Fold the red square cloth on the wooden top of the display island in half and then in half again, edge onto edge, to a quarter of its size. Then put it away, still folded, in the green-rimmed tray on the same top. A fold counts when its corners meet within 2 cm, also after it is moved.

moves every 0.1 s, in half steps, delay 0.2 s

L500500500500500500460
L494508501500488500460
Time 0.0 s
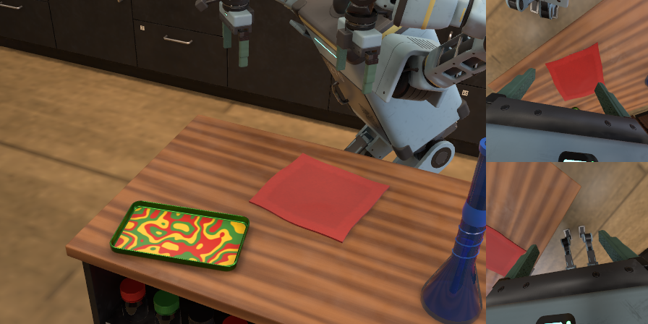C535 R498675620500600500465500594110e496637696 L565662564500600500534500406110e637624545

L485520506498470500460
L476532510497452503460e486482512
L472540511497440503464e479486505
L470546512497436503500e471494493
L470546512497436503500e466498488
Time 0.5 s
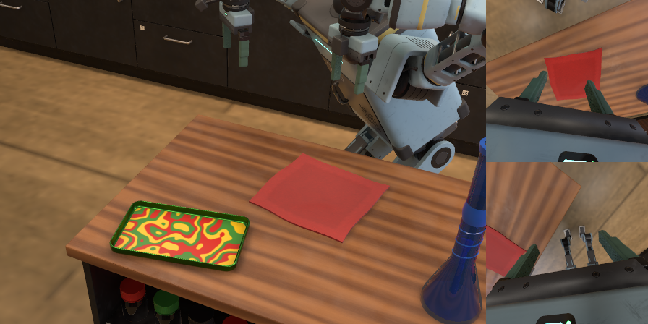C535 R498675620500600500465500594110e496637696 L561668566500600498563499422070e635620547

L472546511495434505500e464496489
L474548511495434505500e461500485
L476548510497434503500e460498490
L476550510499434502500e456500491
L478550510497434505500e455504485
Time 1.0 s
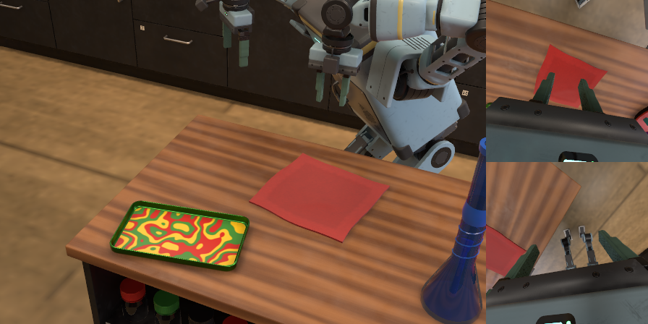C535 R498675620500600500465500594110e496637696 L553681569500600493596498472045e624619544

L480550509495434505500e454506483
L484552508497434503500e453506487
L483552506497432503500e450512484
L485552506497432503500e453512485
L489554505497434503500e453516485
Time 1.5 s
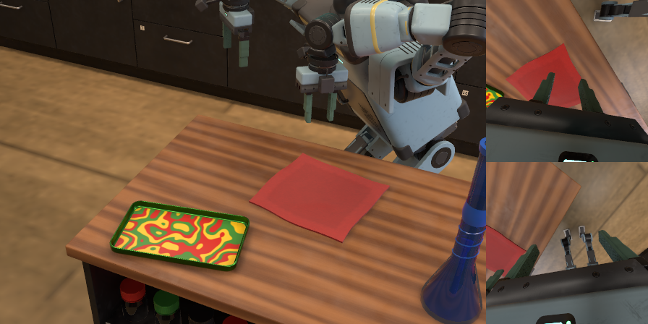C535 R498675620500600500465500594110e496637696 L548695571502599489594501533045e611621540

L491554506497434503500e454520483
L493554506497434503500e456524480
L495556503497450503500e459524484
L497558503499472502500
L499544502
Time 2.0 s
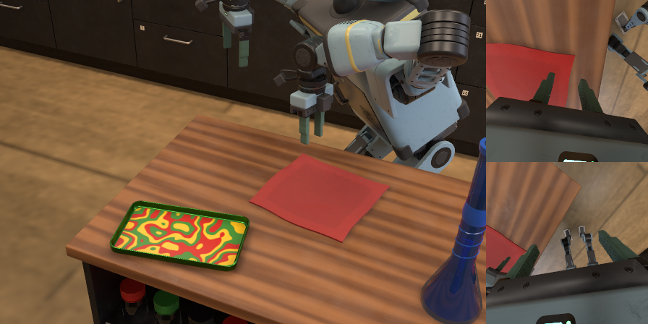C535 R498675620500600500465500594110e497637696 L545708572506599488564505577045e601625537

L500520500
hold
hold
hold
L500502498
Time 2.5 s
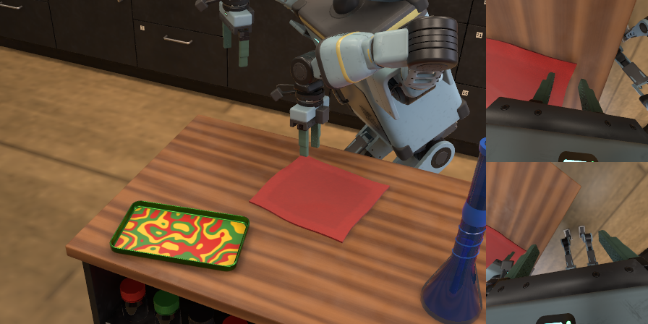C535 R498675620500600500465500594110e496637696 L545715572506599488558506581045e595627535

L497506497
L495508495e494510493
L495510495e494512491
L495510495500498500500e494512491
L497510497e494510493
L500510500e494510493
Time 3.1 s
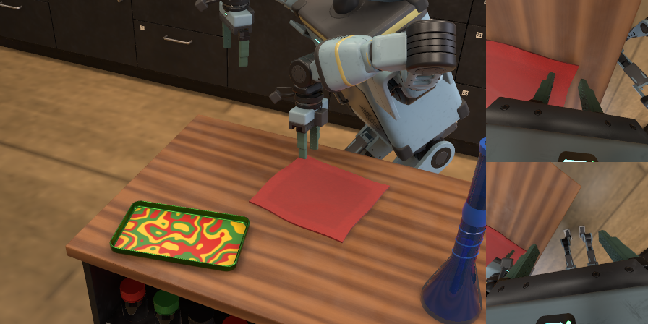C535 R498675620500600500465500594110e496637696 L544717571506599488558506581045e594630534

L500510502e494510493
L500512500e494510493
L500512500
L500512500
L500512500
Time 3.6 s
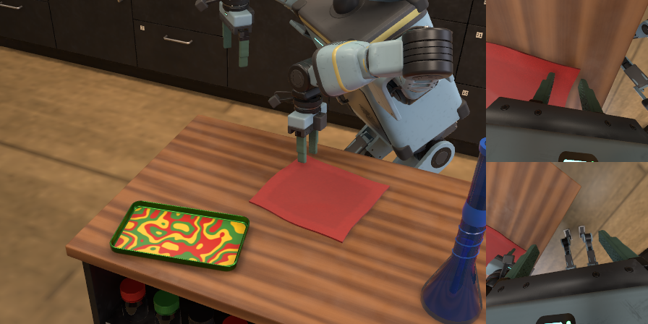C535 R498675620500600500465500594110e496637696 L544720571506599488557506582045e592632532

L500512500
L500500500
hold
hold
hold
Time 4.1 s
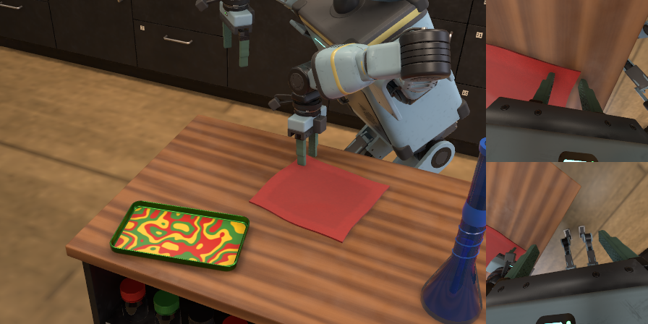C535 R498675620500600500465500594110e496637696 L544721571506599488557506582045e592632532

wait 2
L500504500
L500506500500500500460
L500506500500500500460
L502506500500500500461
hold
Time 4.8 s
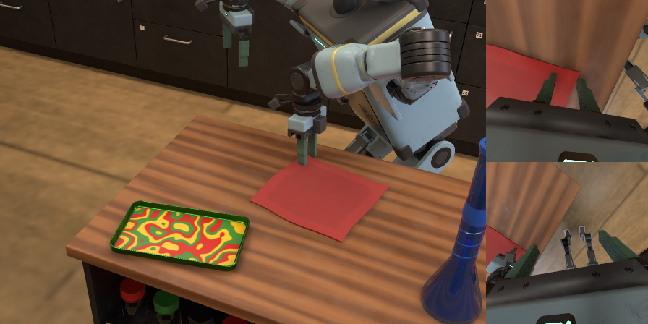C535 R498675620500600500465500594110e496637696 L543721571506599488557507582025e592632533

hold
hold
L502504500503500497500
L499486496508500498500
L493462489512500497500
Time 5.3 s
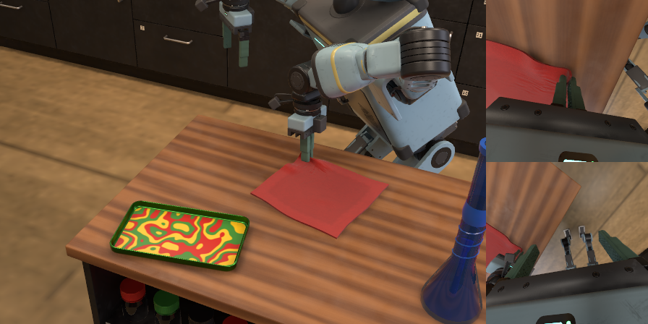C535 R498675620500600500465500594110e496637696 L543721571506599487557507582005e592632533

L481442476512500499500
L472436464510500498500
L462444450510500498500
L454456440512500497500
L450474432512498497500
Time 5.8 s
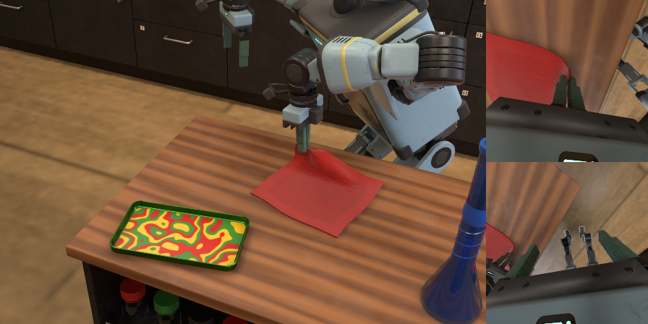C535 R498675620500600500465500594110e496637696 L539709565508600497557498582005e599634530

L449490430510498498500
L449506430510500498500
L450520432510500499500
L456532441512500499500
L465538453510500498500
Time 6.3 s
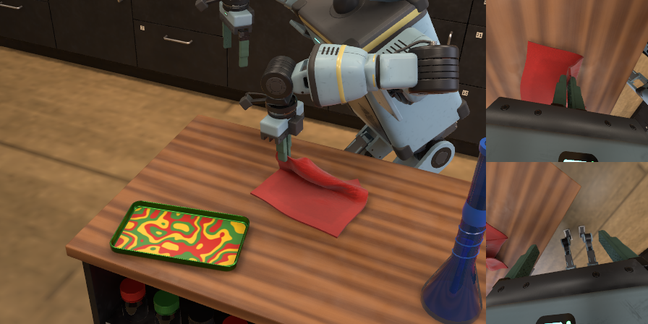C535 R498675620500600500465500594110e496637696 L525706545510599510557486581005e594639528

L481526474506500499500
L494508491
hold
hold
hold
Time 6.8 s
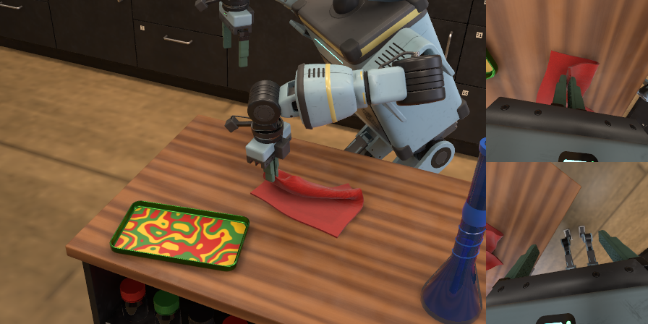C535 R498675620500600500465500594110e496637696 L520711539511598515557481580005e589643527

hold
L488528511502500500500
L476552521502500500527
L476542512
L484514496
L493494487
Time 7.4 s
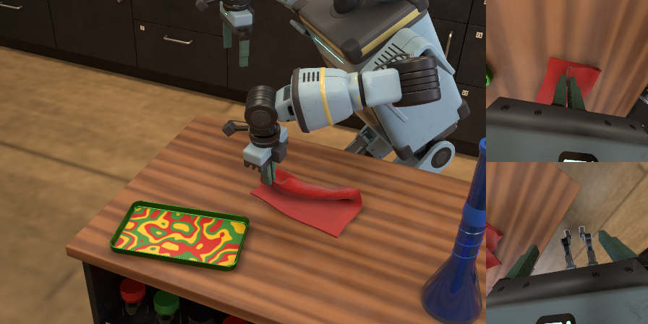C535 R498675620500600500465500594110e496637696 L518716541512598516556481580009e586644527

L495482489e500504498
L494462493
L500448498500500500510
L523444509494498500500
L548452519487496497500
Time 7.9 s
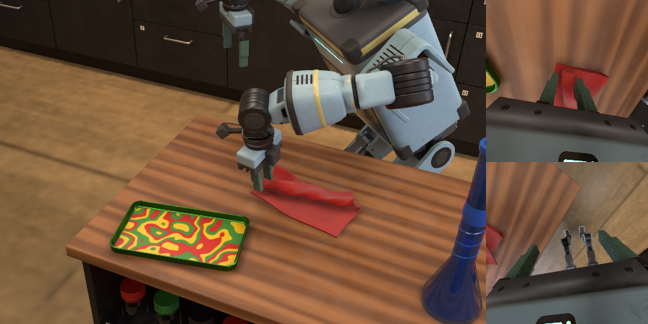C535 R498675620500600500465500594110e496637696 L515712539511598516556480580032e584643528

L577466528480492495500
L598482537478490495500
L607496541476492496500
L609508540476492494500e572500492
L607522541478490493500
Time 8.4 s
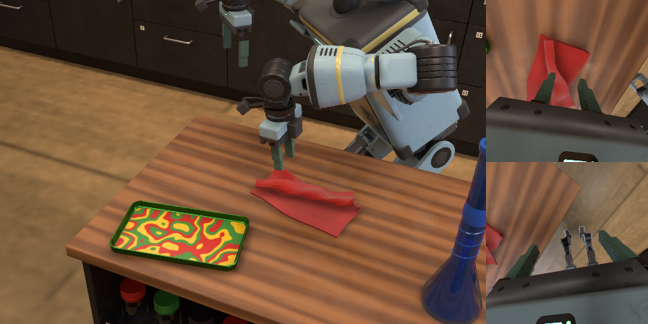C535 R498675620500600500465500594110e496637696 L530703545513599503552490585042e597637528

L601534538480490495500
L578542530484494496500
L551546520
L523532509
hold
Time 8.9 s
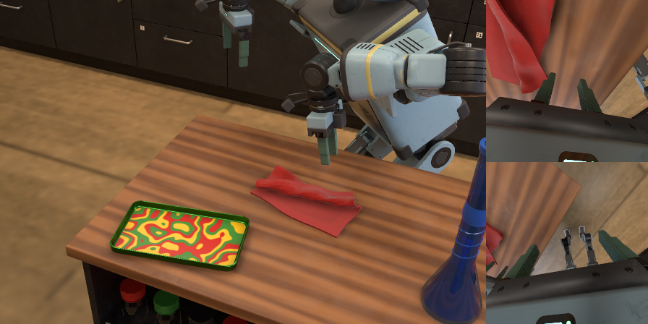C535 R498675620500600500465500594110e496637696 L558711555518597484545507589042e612639526

hold
L500500502
L500496498
L503478481504508507500
L509462465508516515500
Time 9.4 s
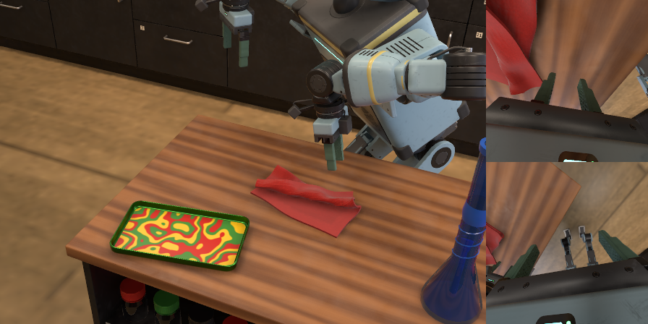C535 R498675620500600500465500594110e496637696 L559714556518597484545506589042e613640526

L514474459508516515500
L515496461507514511500e555592480
L511506462506512509500
L510506465504512509500
L510508466504512509500e503652489
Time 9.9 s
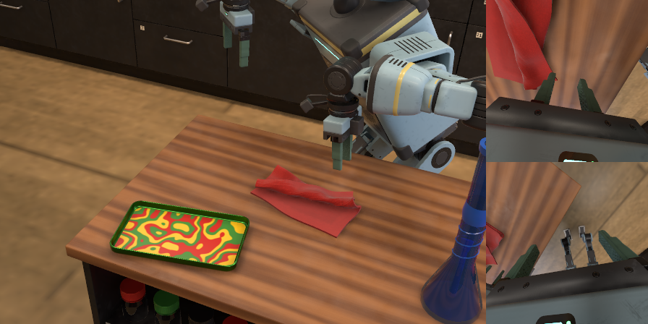C535 R498675620500600500465500594110e496637696 L562709548507599489554506584042e627657521

L512522466504512509500e507636504
L514542467506510507500e523610517
L511536477503506505500e523562517
L506518490
hold
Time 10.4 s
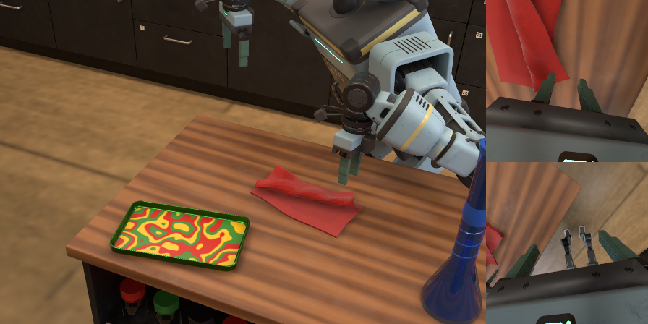C535 R498675620500600500465500594110e496637696 L565716538497600495563506577042e634696521

hold
L500500500500500498496
L500504498500504500500
L499508496500510500500e507498502
L499510494500512500500e511496503
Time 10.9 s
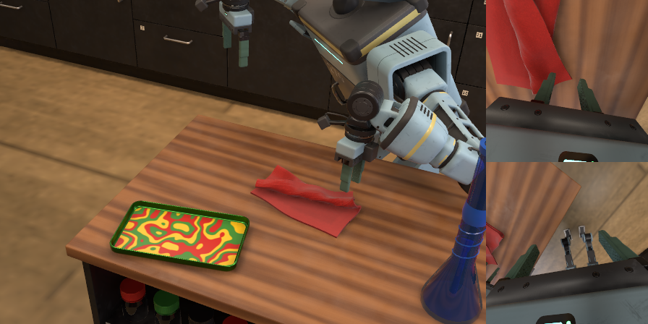C535 R498675620500600500465500594110e497637696 L566716538496600495563506577039e634696521

L499510494498510500500e507498502
L500510498e505502503
L500510500500502500500
L500510500
L500514500
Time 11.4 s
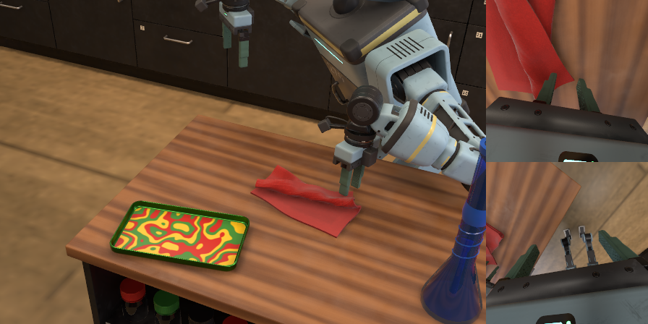C535 R498675620500600500465500594110e496637696 L565719537496600495569507572038e636696522

L500512500
L500512502e509498502
L500512502
L500500500
hold
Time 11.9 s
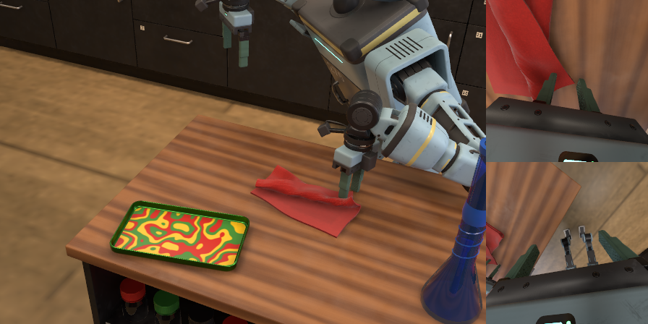C535 R498675620500600500465500594110e496637696 L565722537495600494569507572038e637697523

hold
hold
hold
hold
L500504500
L500506500500500500462
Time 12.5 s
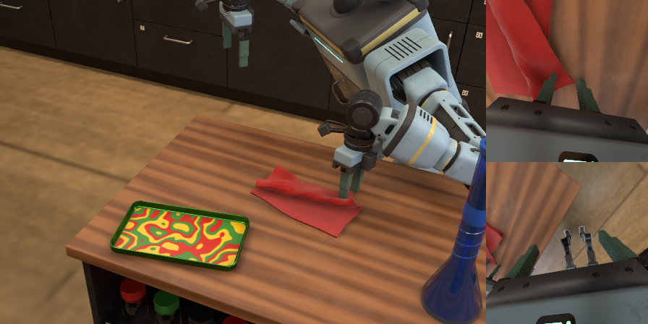C535 R498675620500600500465500594110e496637696 L565722537495600494569507572038e637696523

hold
hold
L502506501
hold
hold
L502504501503498497500
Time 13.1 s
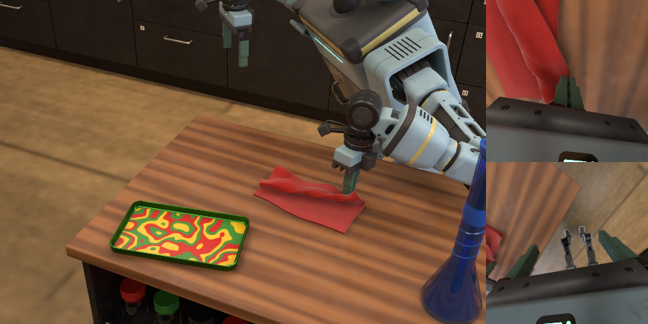C535 R498675620500600500465500594110e496637696 L565722536495600494569508572003e637697523

L502488500507486496500
L499470494509470496500
L494452483512462497500
L491444471512462497500
L488448460510464498500
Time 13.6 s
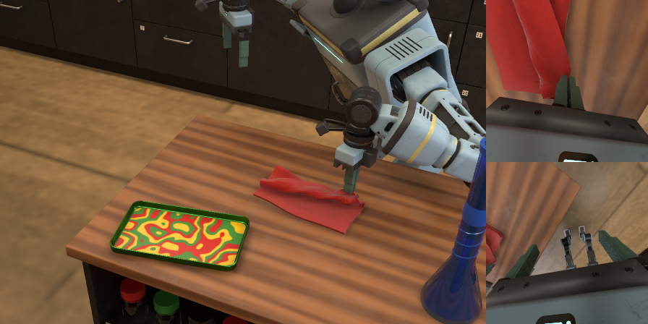C535 R498675620500600500465500594110e496637696 L565716535498600499555502583003e635692521

L483454449510464498500
L481468441509462496500
L479484435509462496500
L479500435510462498500
L482514437510462498500
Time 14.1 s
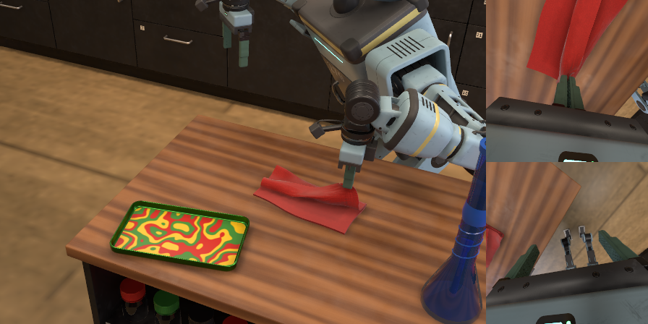C535 R498675620500600500465500594110e496637696 L561706523500600508527492596003e632682519

L484524444510464498500
L487528456508466498500
L492520475504478499500
hold
L500500500
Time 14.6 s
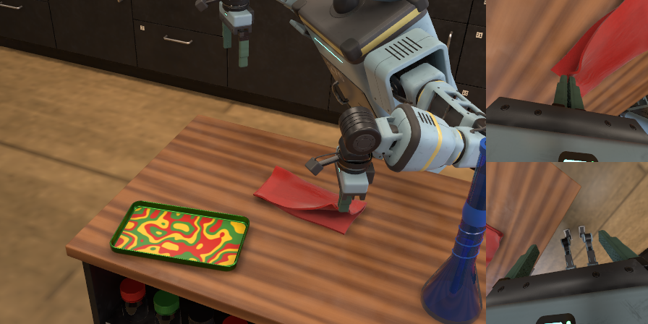C535 R498675620500600500465500594110e496637696 L556710509498599517495483598003e630676518

L500500500500500500500
hold
L502506500502498500500
L512528499504488499500
L521550495506480499529
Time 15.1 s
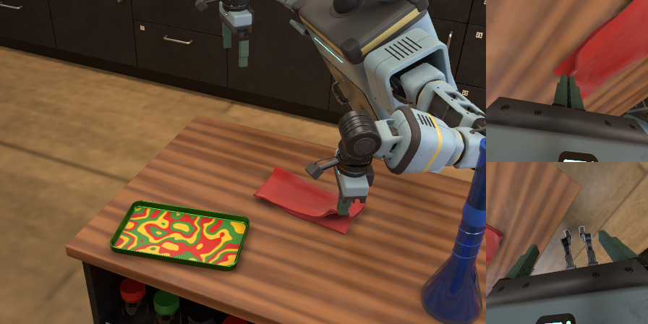C535 R498675620500600500465500594110e496637696 L556711508498599517493483598003e630677518

L520540489506486499500
L511516485
L502494485
L501482489
L500462494
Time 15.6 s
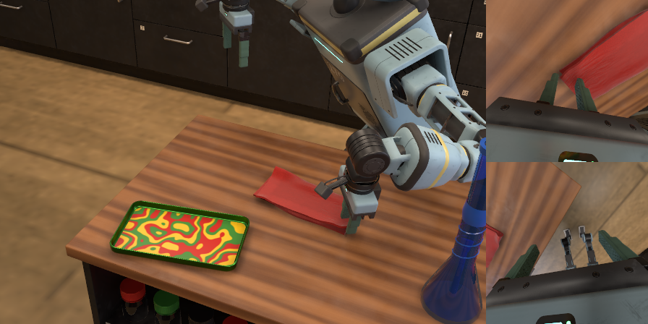C535 R498675620500600500465500594110e496637696 L560718505497598520484479596032e632683519

L499446496500500500513
L498438499
L500444500
L500466500
hold
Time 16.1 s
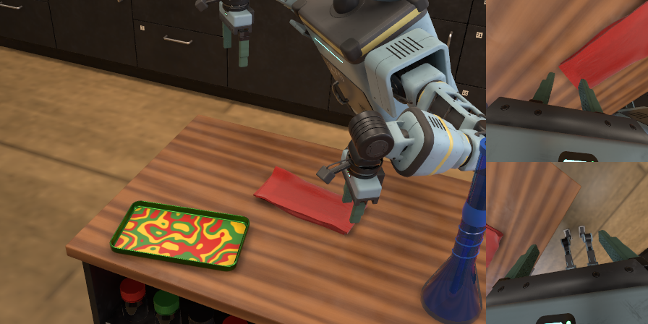C535 R498675620500600500465500594110e496637696 L560704505497598520484480597045e630676519

L500500500
hold
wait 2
L478502520495486497500
L453504543490472494500
L435506560488464493500
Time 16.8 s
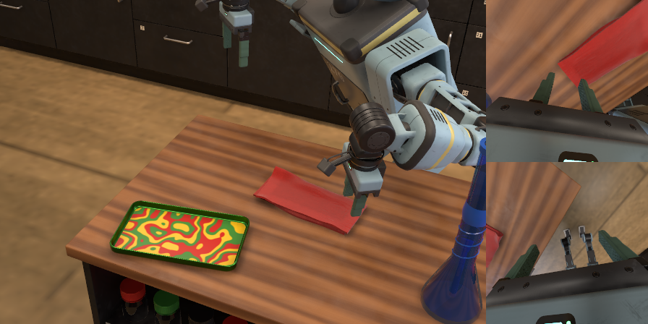C535 R498675620500600500465500594110e496637696 L558703506497598519480481596045e629674518

L426508566486460493500e457436501
L425510571486456493500
L423512571486456493500
L423516571486456493500
L425520571486456493500
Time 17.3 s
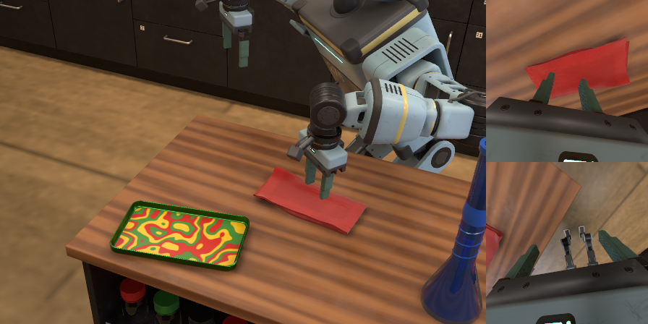C535 R498675620500600500465500594110e496637696 L539705523501600505445496583045e616656519

L427528568488456493500
L431536563488458493500e393456534
L448546548491472496500
L467546531498488499500
L485530514
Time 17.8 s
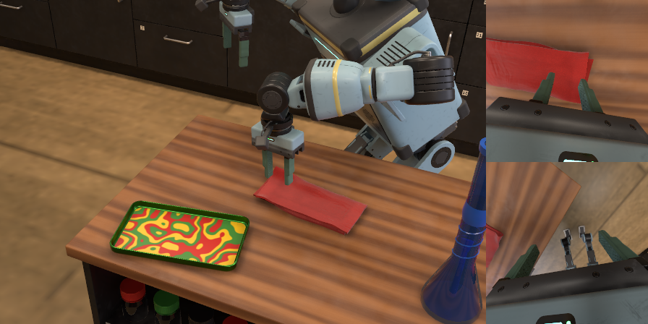C535 R498675620500600500465500594110e496637696 L521714540508599494419510558045e590641527

hold
hold
hold
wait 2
L495502497
L491502496
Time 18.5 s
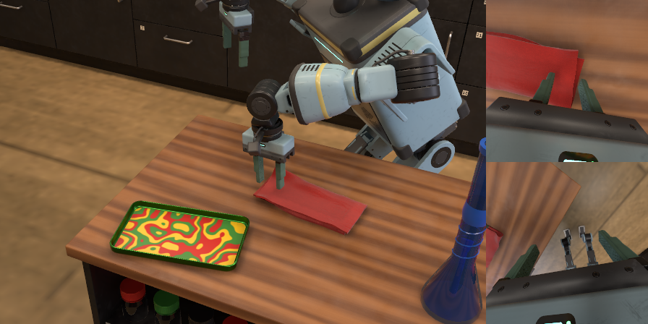C535 R498675620500600500465500594110e496637696 L519717541508599494418510557045e587642528

L491504496500502500500
L493506498
L498510499
L500512500
L502512500
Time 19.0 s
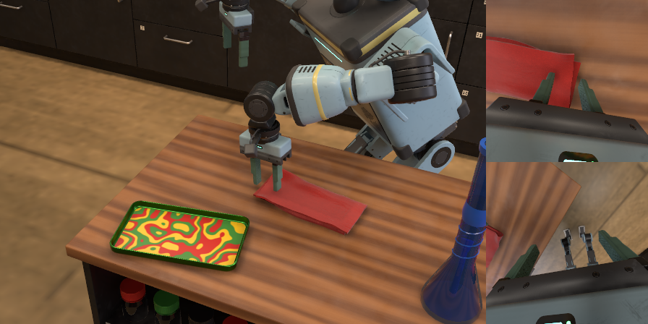C535 R498675620500600500465500594110e496637696 L517719541508600494419510558045e585642528

L500512500
L500512500
L500512500
L500500500500500500497
hold
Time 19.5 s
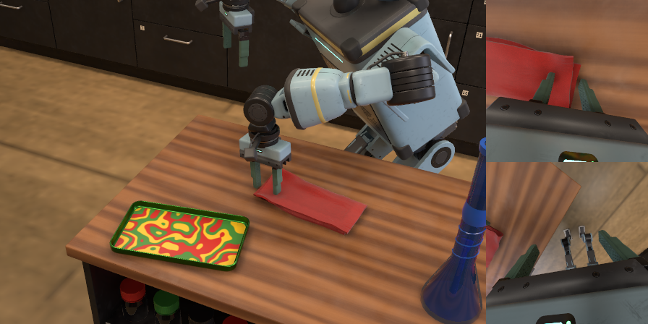C535 R498675620500600500465500594110e496637696 L518721541508599494419510558045e584643528

hold
L500502500
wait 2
L502506500500500500490
L503510497500500500490
L505508497497500497490
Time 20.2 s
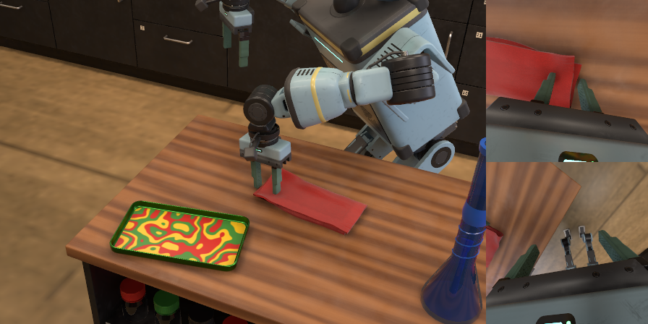C535 R498675620500600500465500594110e496637696 L518721541508599494419510558042e584643528

L509508494496500493490
L512508491494498491490
L514508490493498489490
L509508494496500491490
L503508497499500496491
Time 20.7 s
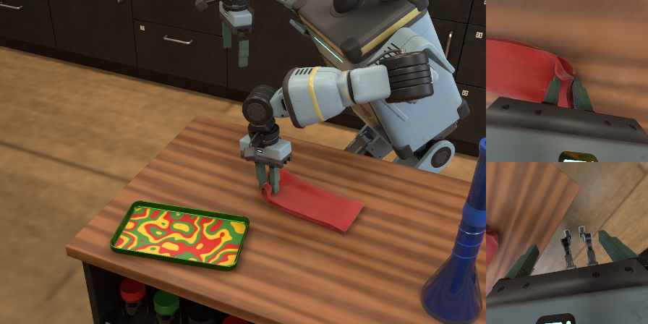C535 R498675620500600500465500594110e496637696 L519721539513599489419517557018e583641529

L501508498500500500493
L500510498500500500495
hold
L501506498502500501500
L503492497507500511500
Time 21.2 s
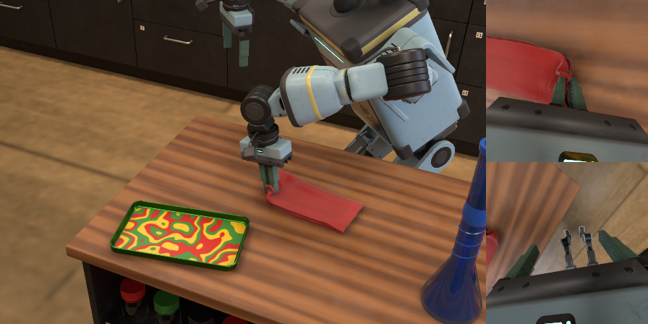C535 R498675620500600500465500594110e496637696 L520721539516598488420520556009e582641530

L507478496513500517500
L505480497
L502492500503500505500
hold
hold
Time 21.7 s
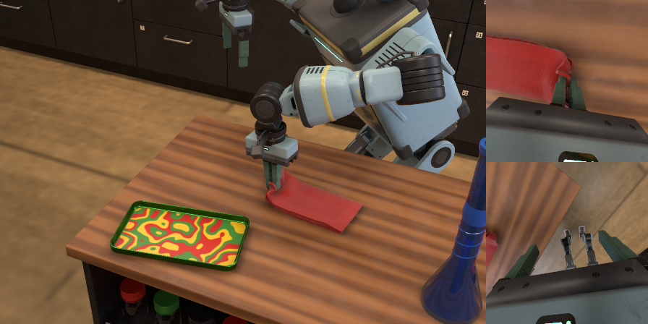C535 R498675620500600500465500594110e496637696 L521717538508599494419510557007e589642527

L519468487508500508500
L539438474515500519500
L560436462516500523500
L575452454516500523500e628582467
L582472448516500521500e625616472
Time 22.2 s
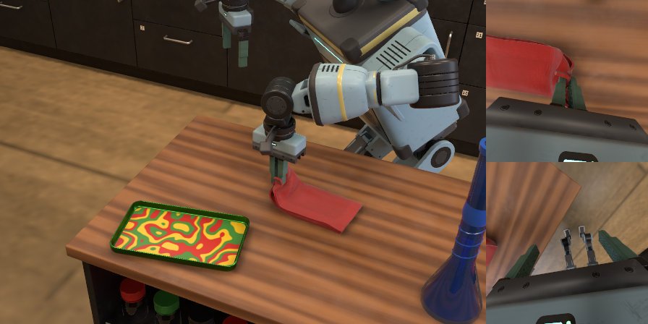C535 R498675620500600500465500594110e496637696 L525711536501600499418501558007e600644524

L583488446516500521500
L582502450516500521500
L575512454515500519500
L548514471509500512500
L518508489
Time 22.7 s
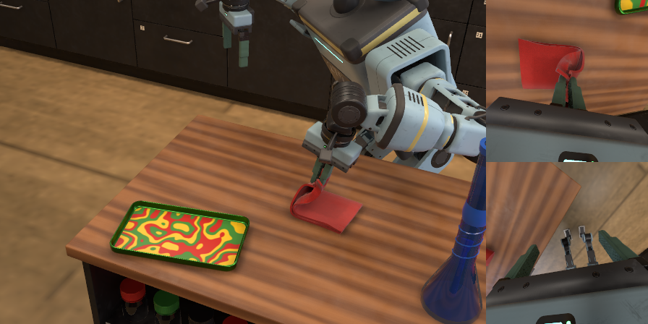C535 R498675620500600500465500594110e496637696 L546704523479597514421475556007e630677519

hold
hold
hold
L512518489502498501500
L522532482505498503538e514546513
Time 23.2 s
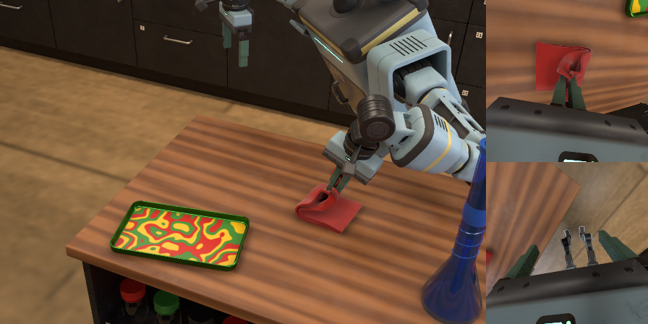C535 R498675620500600500465500594110e496637696 L552706519474595518423468555007e634691520

L521526484e516538513
L514508490500500502540
L509496494
L509490494500500500522
L510474491
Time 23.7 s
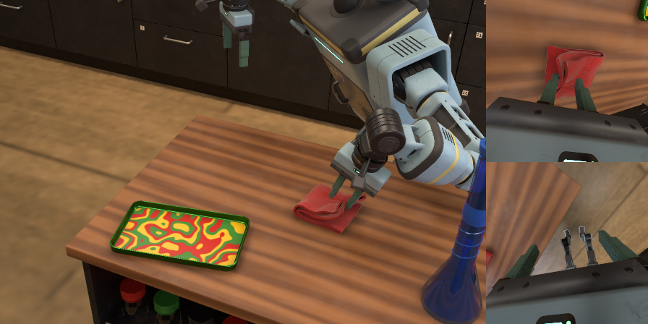C535 R498675620500600500465500594110e496637696 L556711516472594520423466554038e636698523

L509468494497500497495
L504500499491500488500
L501538504487500481500
L501538504490500486500
hold
